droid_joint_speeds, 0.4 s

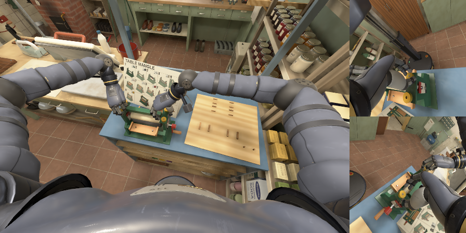R joints 76 20 -92 97 93 -51 -30, 426 75 243, 0 0 -100, -20 98 0, 36, tips 15 21 125, 24 72 125, 7 72 125, -10 41 66, -22 39 59. L joints 79 49 -98 79 114 -98 -133, 462 304 221, 1 -1 -100, 94 33 1, 13, tips 25 -35 123, 24 -63 125, 4 -62 125, -10 -40 62, -21 -40 56. Torso joints 912. Base. Camera 120 3 748, 52 3 -85, 6 -100 0

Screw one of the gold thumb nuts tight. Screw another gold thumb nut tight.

[0.01, -0.01, 0.01, -0.01, 0.02, -0.02, 0.00, 0.63, 0.000, 0.000, 0.000, 0.000, 0.000, 0.000, 0.000, 0.000, 0.000, 0.000, 0.000, 0.000, 0.000, 0.000, 0.000, 0.24, -0.25, -0.36, 0.35, -0.70, -0.32, -1.35, 1.00, 0.007, -0.017, -0.013, -0.002, 0.008, -0.005, 0.000, 0.013, -0.008, 0.000, 0.000, -0.006, -0.002, -0.002, -0.007, -0.010, 0.000, 0.000, 0.000]
